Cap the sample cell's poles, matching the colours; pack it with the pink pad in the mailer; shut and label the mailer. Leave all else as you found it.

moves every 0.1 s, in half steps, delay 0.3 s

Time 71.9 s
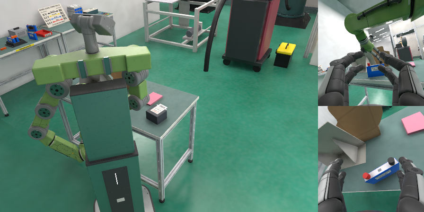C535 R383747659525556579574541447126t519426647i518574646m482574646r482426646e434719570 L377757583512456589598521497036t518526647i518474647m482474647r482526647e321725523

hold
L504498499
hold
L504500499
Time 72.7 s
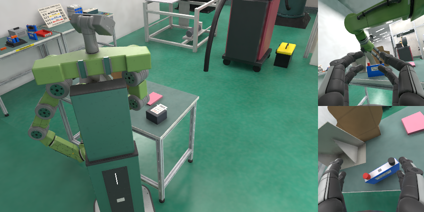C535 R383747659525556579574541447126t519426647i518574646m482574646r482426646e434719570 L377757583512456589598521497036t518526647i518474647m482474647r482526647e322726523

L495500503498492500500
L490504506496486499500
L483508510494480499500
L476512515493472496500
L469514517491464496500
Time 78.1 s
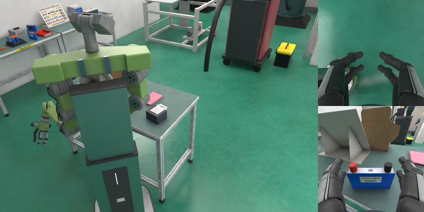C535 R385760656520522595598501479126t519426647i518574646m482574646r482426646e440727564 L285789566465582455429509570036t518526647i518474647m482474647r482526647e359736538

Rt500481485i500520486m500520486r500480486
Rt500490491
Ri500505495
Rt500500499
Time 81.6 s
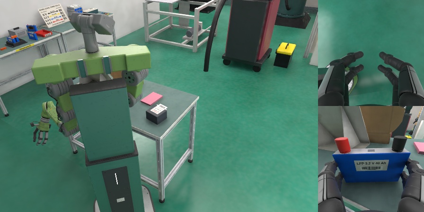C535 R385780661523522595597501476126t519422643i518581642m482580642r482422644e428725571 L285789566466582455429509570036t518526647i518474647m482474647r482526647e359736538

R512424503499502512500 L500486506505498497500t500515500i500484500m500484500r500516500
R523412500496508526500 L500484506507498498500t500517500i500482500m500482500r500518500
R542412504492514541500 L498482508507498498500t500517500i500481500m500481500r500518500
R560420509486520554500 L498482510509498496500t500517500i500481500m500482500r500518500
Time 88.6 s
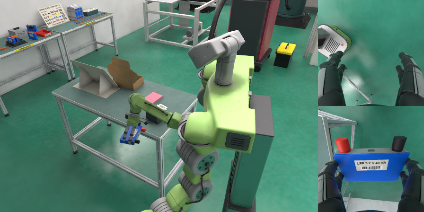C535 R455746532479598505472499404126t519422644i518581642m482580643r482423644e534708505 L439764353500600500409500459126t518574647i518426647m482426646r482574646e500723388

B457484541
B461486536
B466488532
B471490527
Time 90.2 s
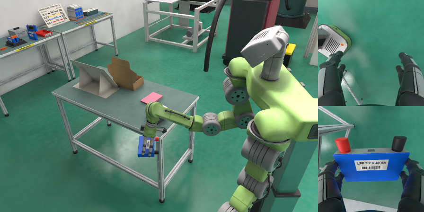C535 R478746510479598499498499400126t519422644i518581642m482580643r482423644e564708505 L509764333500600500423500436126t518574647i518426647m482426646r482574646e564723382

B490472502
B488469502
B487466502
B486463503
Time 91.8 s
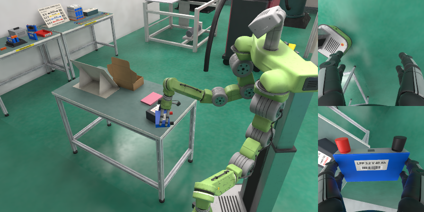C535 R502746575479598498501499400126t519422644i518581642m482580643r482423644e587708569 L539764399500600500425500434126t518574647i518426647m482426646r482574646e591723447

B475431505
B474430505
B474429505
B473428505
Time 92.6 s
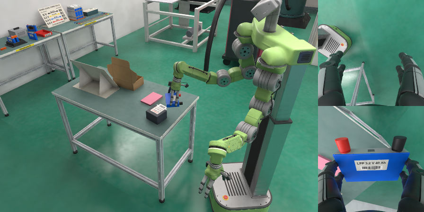C535 R520746630479598498504499400126t519422644i518581642m482580643r482423644e605708626 L563764455500600500427500432126t518574647i518426647m482426646r482574646e613723504

B472426505
B473426505
B473427505
B473428505
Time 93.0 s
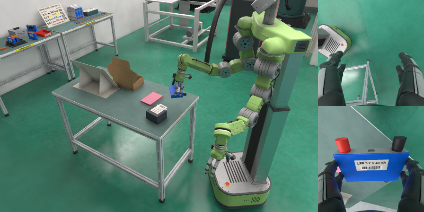C535 R529746659479598497506499400126t519422644i518581642m482580643r482423644e615708657 L574764485500600500428500430126t518574647i518426647m482426646r482574646e624723535

B473428505
B474429505
B475430505
B475432505
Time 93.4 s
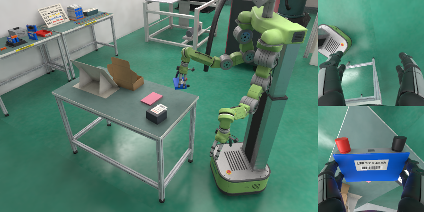C535 R538746689479598497507499400126t519422644i518581642m482580643r482423644e623708688 L586764515500600500429500429126t518574647i518426647m482426646r482574646e634723566

B475433505
Rt500534506m500435504 B475435505
B477437505
B478439505
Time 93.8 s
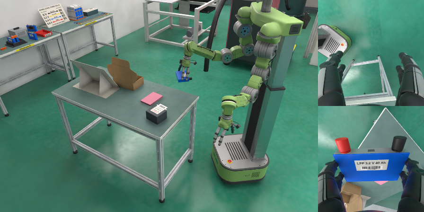C535 R546746717479598497509498400126t519422644i518581642m482580643r482423644e631708718 L596764544500600500430500428126t518574647i518426647m482426646r482574646e644723596

B478440504
B478442504
B480445504
B481449504
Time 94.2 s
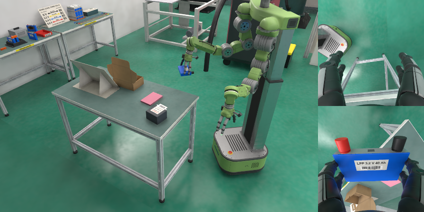C535 R552746743479598496510498401126t519422643i518581642m482580643r482423644e638708744 L605764570500600500431500427126t518574647i518426647m482426646r482574646e652723623

B482451503
B483454503
B484457503
B485460503
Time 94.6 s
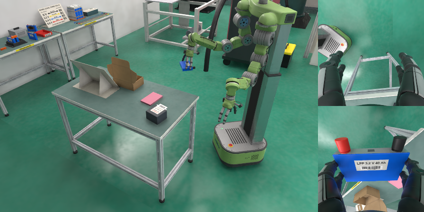C535 R558746765479598496511498401126t519422643i518581642m482580643r482423644e643708768 L612763593500600500432500427126t518574647i518426647m482426646r482574646e659723647

B486463503
B487466503
B488469502
B490473502
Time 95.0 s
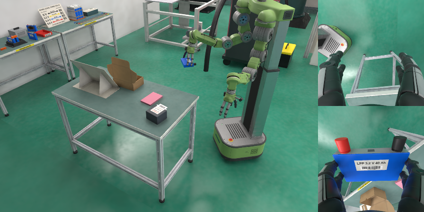C535 R562746782479598496512498401126t519422643i518581642m482580643r482423644e647708787 L618764611500600500433500426126t518574647i518426647m482426646r482574646e664723665

B492477502
B493480502
B494484501
B495488501
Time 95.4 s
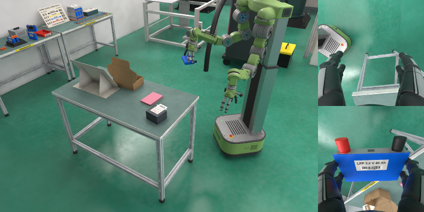C535 R564746794479598496513498401126t519422643i518581642m482580643r482423644e650708800 L622763624500600500433500425126t518574647i518426647m482426646r482574646e668723679

B496491500
hold
B500498500
B504497501
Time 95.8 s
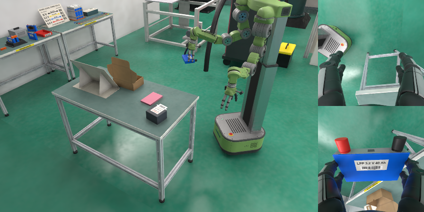C535 R566746800479598496513498401126t519422643i518581642m482580643r482423644e652708807 L624764630500600500434500425126t518574647i518426647m482426646r482574646e670723686

B509493501
B515490501
B521486502
B526482502
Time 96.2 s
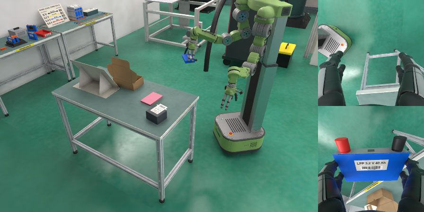C535 R565746801479598496513499401126t519422643i518581642m482580643r482423644e651708809 L623764631499600500434500425126t518574647i518426647m482426646r482574646e670723688

B531478502
B536475503
B541473504
B544470504
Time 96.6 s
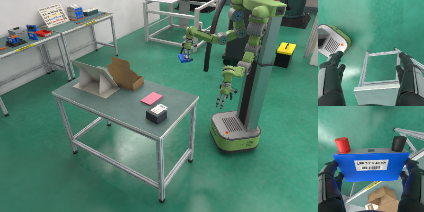C535 R555746806479598496514499401126t519422643i518581642m482580643r482423644e642708813 L614764636500600500434500425126t518574647i518426647m482426646r482574646e661723692

B548467504
B551465504
B555463504
B557461505
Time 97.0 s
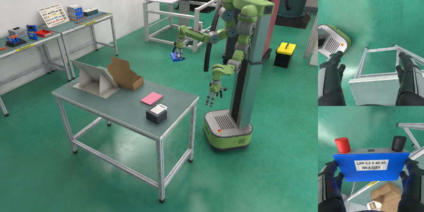C535 R535746813479598496515499401126t519422643i518581642m482580643r482423644e624708821 L596764644500600500435500424126t518574647i518426647m482426646r482574646e644723700

B559459505
B560458505
B561458505
B562458505
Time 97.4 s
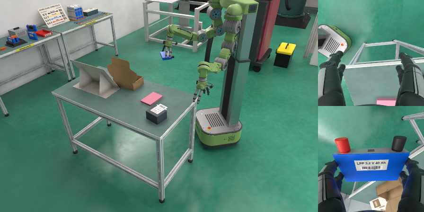C535 R509746824479598495516499401126t519422643i518581642m482580643r482423644e598708833 L572764655500600500436500423126t518574647i518426647m482426646r482574646e620723712

B562458505
B561458505
B560459505
B559460505
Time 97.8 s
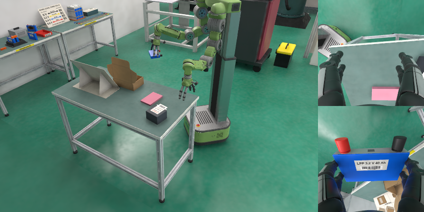C535 R480746835479598495517499402126t519422643i518581642m482580643r482423644e569708845 L546764667500600500437500422126t518574647i518426647m482426646r482574646e593723725

B557461505
B554463504
B550466504
B547468504
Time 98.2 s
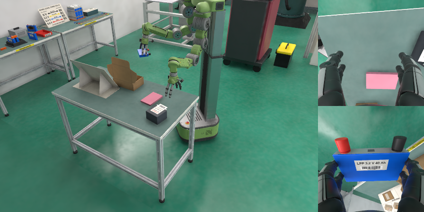C535 R452746845479598495519499402126t519422643i518581642m482580643r482423644e541708856 L519764678500600500438500421126t518574647i518426647m482426646r482574646e566723736

B543470504
B538473503
B534477503
B529480502
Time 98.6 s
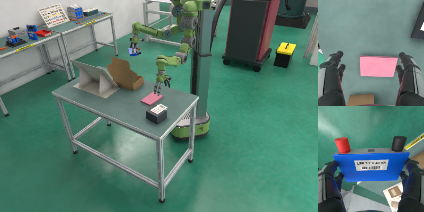C535 R428746853479598494520498402126t519422643i518581642m482580643r482423644e516708866 L498764687500600500439500421126t518574647i518426647m482426646r482574646e543723746

B524483502
B519487502
B514491501
B508495500
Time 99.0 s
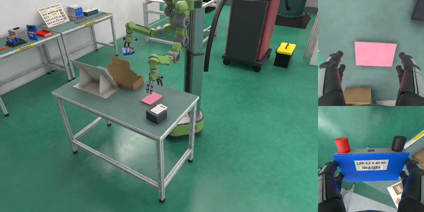C535 R412746859479598494521498402126t519422643i518581642m482580643r482423644e499708872 L483764693500600500440500420126t518574647i518426647m482426646r482574646e527723753

hold
hold
hold
hold
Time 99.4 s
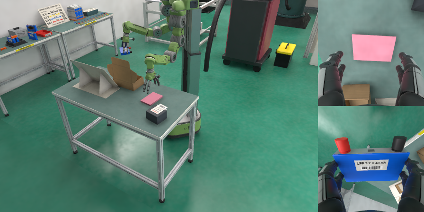C535 R406746861479598494521498402126t519422643i518581642m482580643r482423644e492708875 L478764695500600500440500420126t518574647i518426647m482426646r482574646e520723756

hold
hold
hold
hold
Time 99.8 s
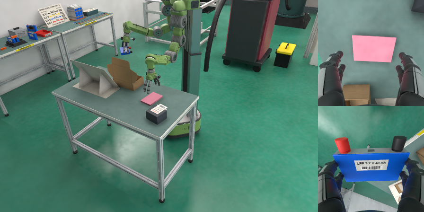C535 R407746860479598494521499402126t519422643i518581642m482580643r482423644e492708875 L479764695499600500440500420126t518574647i518426647m482426646r482574646e520723756

hold
L502516500
L500536500500502500500
L498552500500504500500
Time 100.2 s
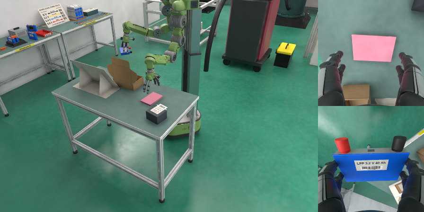C535 R407746860479598494521499402126t519422643i518581642m482580643r482423644e492708875 L478764695500600500440500420126t518574647i518426647m482426646r482574646e520723756

L499558498500504502500
L499550498500504502500
L500536498
L502518499
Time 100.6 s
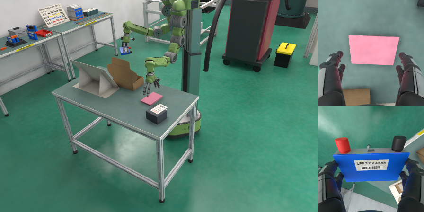C535 R407746860479598494521499402126t519422643i518581642m482580643r482423644e492708875 L478772695500600500439500421126t518574647i518426647m482426646r482574646e520726756

hold
L501498502
hold
hold
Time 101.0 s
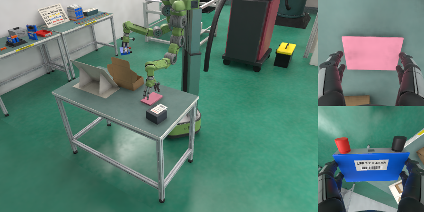C535 R407746860479598494521499402126t519422643i518581642m482580643r482423644e492708875 L477779694499600500437500422126t518574647i518426647m482426646r482574646e520728756

hold
Lt500502499i500498499m500498500r500502500
Lt500509495i500491496m500491496r500509496
Lt500518488i500481489m500481489r500519489
Lt500523484i500476485m500476485r500524485
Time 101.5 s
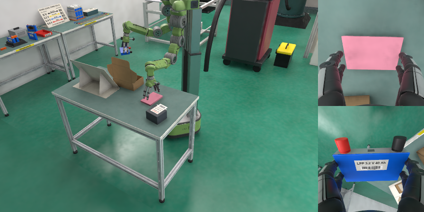C535 R407746860479598494521499402126t519422643i518581642m482580643r482423644e492708875 L477779694499600500437500422126t518574647i518426647m482426646r482574646e520728756

Lt500518485i500480486m500480486r500520486
Lt500510491
hold
hold
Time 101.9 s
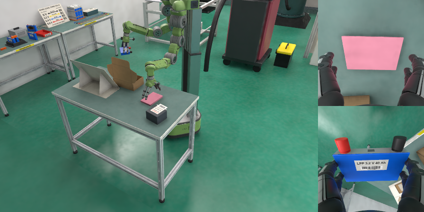C535 R407746860479598494521499402126t519422643i518581642m482580643r482423644e492708875 L477779694499600500437500422126t518595633i518406635m482405635r482595635e520728756

hold
L502516500
L500532498
L500542498
L500542498498500501500
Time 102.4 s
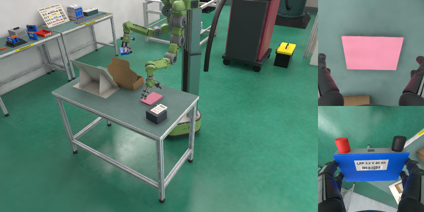C535 R407746860479598494521499402126t519422643i518581642m482580643r482423644e492708875 L477779694499600500437500422126t518601627i518398629m482398629r482602629e520728756

L500540500
L500532500
L502518500
hold
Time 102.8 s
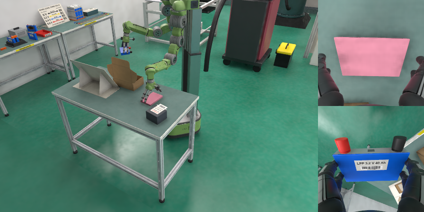C535 R407746860479598494521499402126t519422643i518581642m482580643r482423644e492708875 L477787693499600500437500422126t518601627i518398629m482398629r482602629e521730757

hold
hold
Lt500494505i500506504m500507504r500494504
Lt500489510i500512508m500513508r500488508
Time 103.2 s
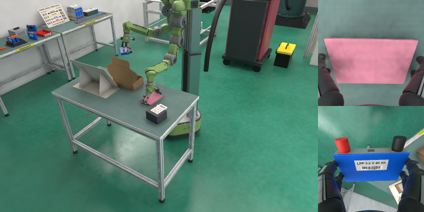C535 R407746860479598494521499402126t519422643i518581642m482580643r482423644e492708875 L477792693499600500437499422126t518601627i518398629m482398629r482602629e521730757

Lt500488509i500512507m500513508r500487508
Lt500494505i500511507m500505503r500489507
Lt500497501i500499500r500499500
Lt500495503i500504503m500508505r500496503
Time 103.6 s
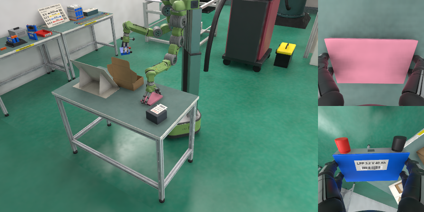C535 R407746860479598494521499402126t519422643i518581642m482580643r482423644e492708875 L477792693499600500437499422126t518594634i518405634m482406634r482595634e521730757

Lt500492504i500510505m500513507r500491505
Li500512506r500490506
Li500510506
hold
Lt500492505r500490506
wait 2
L501476502
L499452504
L499430512496496501500
L499420529490490499500
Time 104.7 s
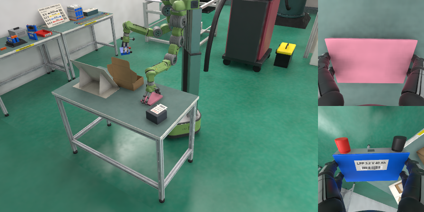C535 R407746860479598494521499402126t519422643i518581642m482580643r482423644e492708875 L477792693499600500437499422126t518592635i518407635m482408635r482593634e521730757

L495410552475478500500
L494406573464464503500
L493414585459454508500
L492424591460450513500
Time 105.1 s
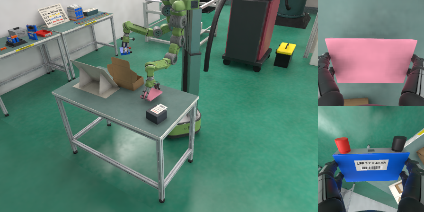C535 R407746860479598494521499402126t519422643i518581642m482580643r482423644e492708875 L476779696499600496440496420126t518592635i518407635m482408635r482593634e522729760

L485438601467448516500
Rt500535507i500440507m500435505 L477450608476446521500
L468468612491448520500e510490517
L457486613505452520500t500493503m500513507
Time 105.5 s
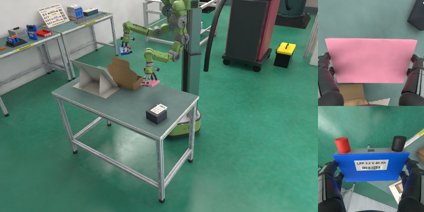C535 R407746860479598494521499402126t519422643i518581642m482580643r482423644e492708875 L474761712499594467467469411126t518592635i518407635m482408635r482593635e530731776

L449504611521460516500
L447520610532470512500
L446526608540482506500
L446526606545492503500
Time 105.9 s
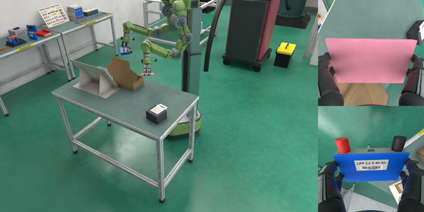C535 R407746860479598494521499402126t519422643i518581642m482580643r482423644e492708875 L467754734500591458506458410126t518592635i518407635m482408635r482593635e534728781

L447522604541496502500
L450516601534498502500
L462506583524500502500
L474498562514502501500
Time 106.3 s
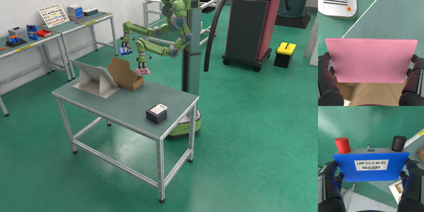C535 R407746860479598494521499402126t519422643i518581642m482580643r482423644e492708875 L455759757501598481522482404126t518592634i518407635m482408635r482593634e527722781

L487496534
L497496512504500501500
hold
hold
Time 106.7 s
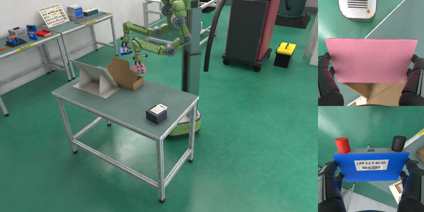C535 R407746860479598494521499402126t519422643i518581642m482580643r482423644e492708875 L447761775500600498523498403126t518592634i518407635m482408635r482593635e521719781

hold
hold
hold
L502500499
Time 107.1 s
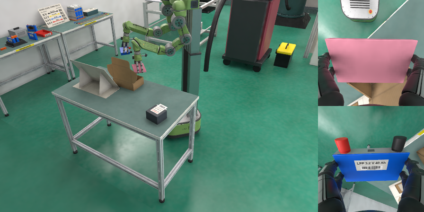C535 R407746860479598494521498402126t519422643i518581642m482580643r482423644e492708875 L446760777500600499523499403126t518592634i518407635m482408635r482593635e520718782

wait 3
B500498503
B501494511
B503487522
B505480534
